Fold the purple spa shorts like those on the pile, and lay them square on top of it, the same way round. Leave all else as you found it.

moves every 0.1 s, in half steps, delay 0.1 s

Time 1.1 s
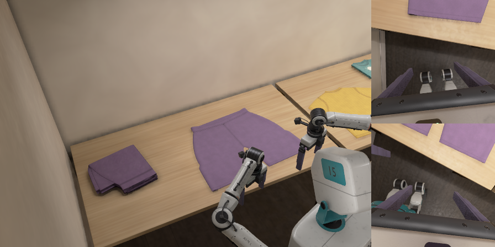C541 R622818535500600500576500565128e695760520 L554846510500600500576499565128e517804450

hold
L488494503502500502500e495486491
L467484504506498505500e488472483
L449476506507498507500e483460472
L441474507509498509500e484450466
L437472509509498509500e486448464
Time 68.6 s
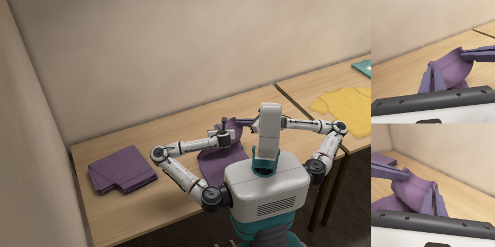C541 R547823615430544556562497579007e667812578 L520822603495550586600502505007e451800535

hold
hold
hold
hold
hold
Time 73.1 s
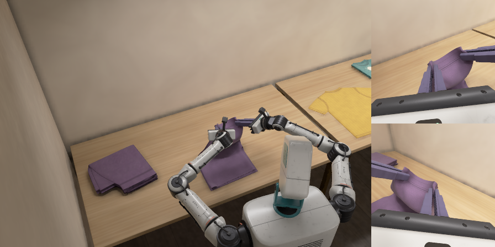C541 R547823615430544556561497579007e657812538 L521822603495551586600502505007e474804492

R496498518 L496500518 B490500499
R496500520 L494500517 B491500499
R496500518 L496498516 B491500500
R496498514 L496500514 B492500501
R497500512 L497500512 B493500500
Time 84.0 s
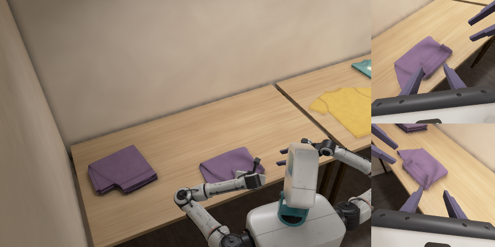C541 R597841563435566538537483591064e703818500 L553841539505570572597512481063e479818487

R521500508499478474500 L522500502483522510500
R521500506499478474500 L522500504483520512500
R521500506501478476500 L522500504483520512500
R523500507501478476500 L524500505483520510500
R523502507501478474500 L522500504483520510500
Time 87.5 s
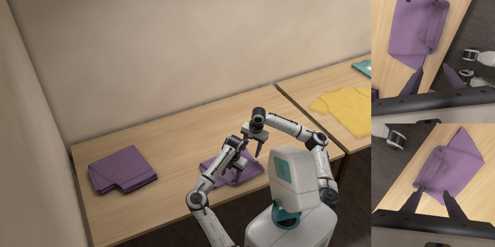C541 R557841573492600506417491555064e633803551 L528841532496599512583510445063e493796466

B500500580
B500500580
B500500578
B500500575
B500500572
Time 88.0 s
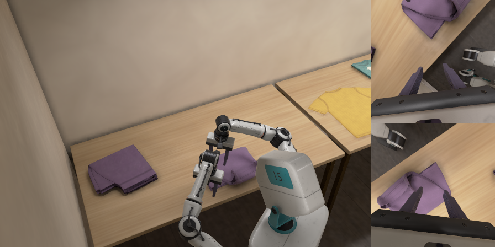C541 R510841556491600503404491525064e586803561 L497841508493599510596510475063e484796431

B500500568
B500500562
B500500556
L502500502 B500500549
B500500541
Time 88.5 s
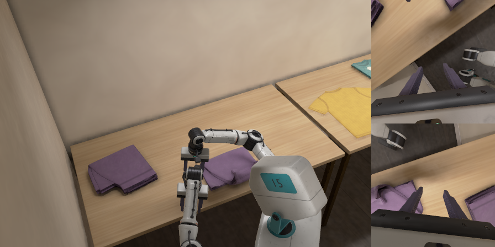C541 R485841537491600501401491504064e560803558 L482841487491599509599510496063e486796411

B500500533
R502500502 B500500525
B500500516
R502500502 L500500502
B507500501
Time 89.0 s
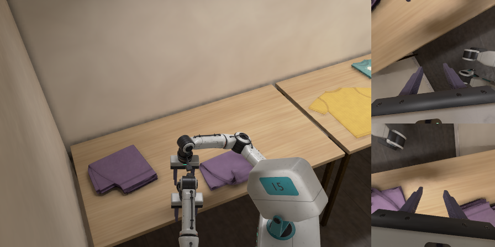C541 R475841527490600500401490494064e545803555 L476841477490599508599510506063e489796400

B519500499
B533500500
B545500500
B553500501
B558500501
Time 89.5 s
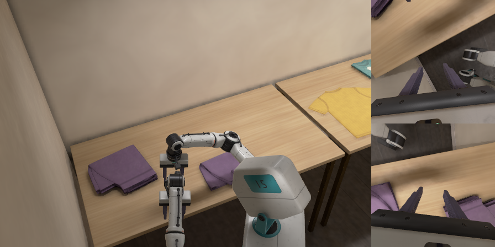C541 R459841530490599500401490494064e532803558 L461841481489599507599510506063e476796403

L500500500 B559500500
B556500500
B548500500
B538500500
B526500500
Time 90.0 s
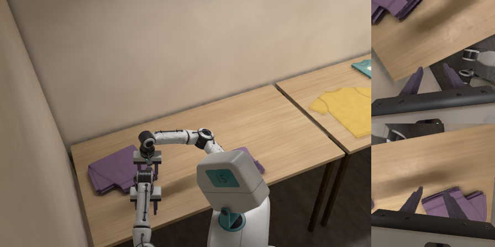C541 R428841537491600500401491494064e498803565 L430842488490599507599510506063e442796411

B513500500
B504500496
B504500487
B510500474
R500502502 L498502502 B516499462
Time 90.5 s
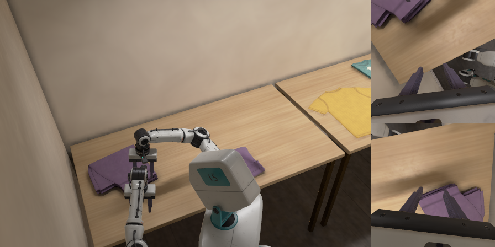C541 R426841541490600500401490497064e496803567 L427841492490599508599510503063e438796413

B520499451
R502500502 L502500502 B524499442
B527499435
R500502502 L500502502 B529498430
B530498427
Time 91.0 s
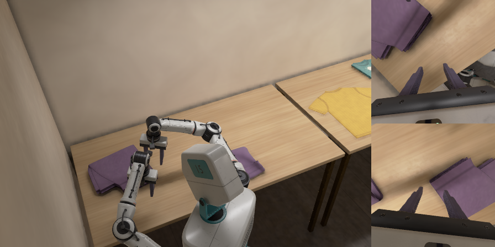C541 R441841569490600503403490521064e516804578 L429841521492599510597510479063e421796444

R502500500500502500500 B530498425
B530498426
B529498429
B527498434
R500500500 B524499440
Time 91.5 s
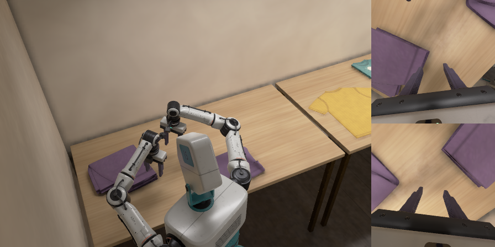C541 R465841596491600505413490547064e540804583 L441842553495599511588510453063e411796481

B520499449
B516499459
B512499471
R498500500 L498498500 B507500483
R496500498500498500500 L496498498 B502500492
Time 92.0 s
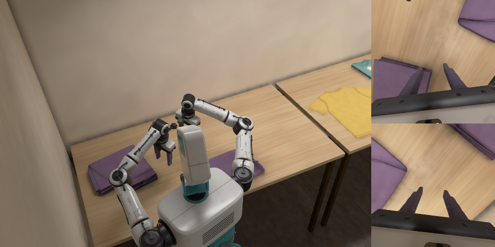C541 R480841606492600506420490559064e552804583 L450842567497599512581510442063e411796499

R496498498 B500500490
B499500477
R504500502 L504502502 B500500462
B500500449
B500500439
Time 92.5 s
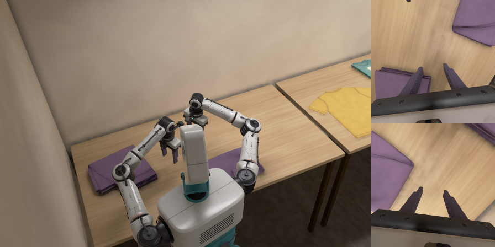C541 R493841608493600507425490565064e560804579 L460841571498599513575510435063e413796506

B500500433
R502500500500502500500 B500500430
B500500430
B500500434
B500501441
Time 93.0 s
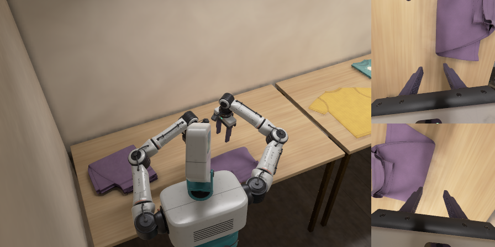C541 R532841605495599509445490583064e589804561 L490841578501599512555510417063e428796527

B500501450
R498500500 B500500462
R498500500 B500499476
B500500490
R496500500500498500500 L498500500
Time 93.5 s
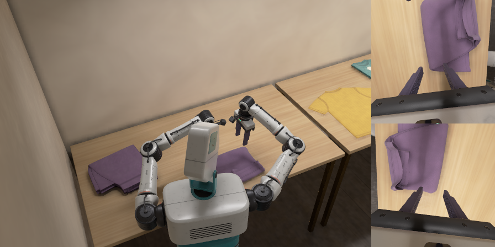C541 R553841599496599509458490590064e605804544 L508841578503599512543510410063e441796538

hold
hold
L500500500
hold
hold
hold
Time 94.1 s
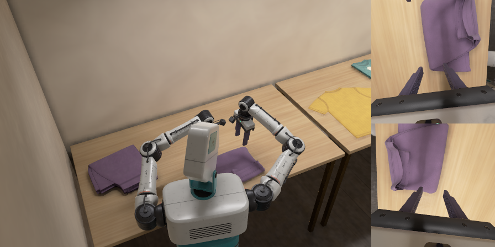C541 R552841599496599509457490590064e605804544 L507841578503599512543510410063e440796538

R497510506496500500482e496492502 L497512506496500500483
R495522511494500497500e487490509 L495522511494500499500
R494528515493500495500e483494510 L496530514492500499500
R492532513493502495500e478506516 L498530514490500499500
R492534513491502495500e476508515 L498532514488500499500
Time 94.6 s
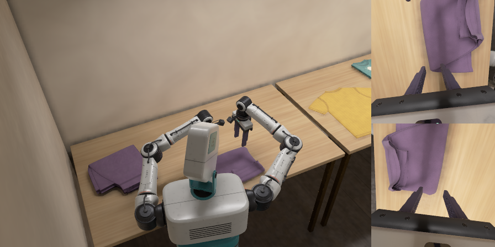C541 R551846601498600504457495590056e602802545 L506847581504600507543505410046e441799539

R492536513491500495500e474508517 L496534514488502499500
R495536511491500495500 L497536512488502499500
R497536508489500495500 L497536508488500499500
R500536504491500495500 L499536506488500499500
R498534502492502497500 L500534504490500499500
